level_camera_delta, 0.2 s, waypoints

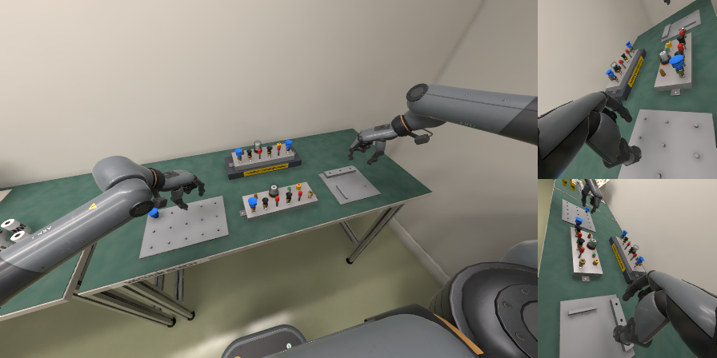R 327 397 504, -4 100 2, -88 -4 48, 29, tips 17 15 123, 26 77 125, 6 44 75, -13 40 67. L -247 449 363, 0 100 6, -46 5 -88, 28, tips 17 -16 124, 26 -77 125, 6 -44 75, -13 -40 66. Base. Head -14 45. Camera 537, 0 71 71, 100 0 0

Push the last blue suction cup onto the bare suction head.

R500500500500500500501t500500500i500500500m500500499r500500500 L445508496498500500501t500500500i500500500m500500499r500500500 B500500500
